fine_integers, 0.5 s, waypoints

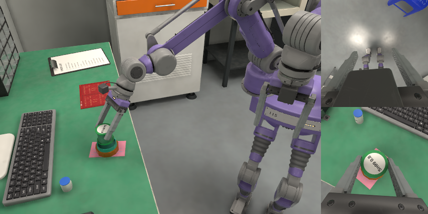R 574 -569 95, 54 -23 -81, -40 -92 0, 58. L 496 -58 278, 0 0 -100, 0 -100 0, 80. Camera 1049 -64 715, -68 -39 -62, -49 87 -1
57394,-56886,9521,28156,-5822,9207,5849,49597,-5760,27849,-31414,-7,6,8000

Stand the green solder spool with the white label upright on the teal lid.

57294,-56851,9218,28167,-5826,9192,3500,49589,-5750,27855,-31416,-7,-1,8000
